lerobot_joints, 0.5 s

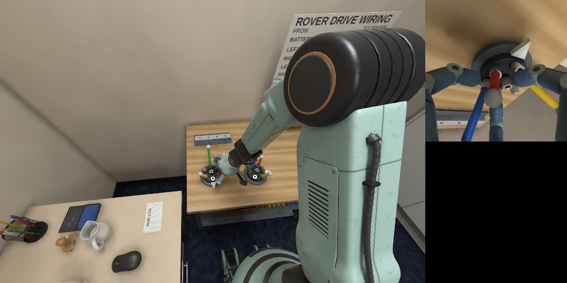R joints -8 25 131 77 16 -157, 381 132 67, 17 31 -93, -3 95 31, 42, tips 0 -29 132, 25 14 132, -25 15 133. Torso joints 281. Base. Camera 48 202 726, 62 -6 -78, -10 -99 0
{"j1.pos": -8.4, "j2.pos": 25.0, "j3.pos": 131.2, "j4.pos": 76.8, "j5.pos": 16.0, "j6.pos": -156.7, "grip.pos": 29, "thumb_x.pos": 0.0, "thumb_y.pos": -28.9, "thumb_z.pos": 132.4, "index_x.pos": 24.7, "index_y.pos": 14.4, "index_z.pos": 132.4, "middle_x.pos": -25.0, "middle_y.pos": 14.6, "middle_z.pos": 132.5, "t1.pos": 281.4, "forward.pos": 0.0, "left.pos": 0.0, "turn_left.pos": 0.0}

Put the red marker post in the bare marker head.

{"j1.pos": -6.6, "j2.pos": 15.2, "j3.pos": 134.0, "j4.pos": 56.1, "j5.pos": 19.6, "j6.pos": -136.7, "grip.pos": 30, "thumb_x.pos": 0.0, "thumb_y.pos": -28.8, "thumb_z.pos": 132.4, "index_x.pos": 25.4, "index_y.pos": 14.1, "index_z.pos": 132.5, "middle_x.pos": -25.2, "middle_y.pos": 14.8, "middle_z.pos": 132.7, "t1.pos": 281.5, "forward.pos": -0.2, "left.pos": 0.0, "turn_left.pos": 0.0}
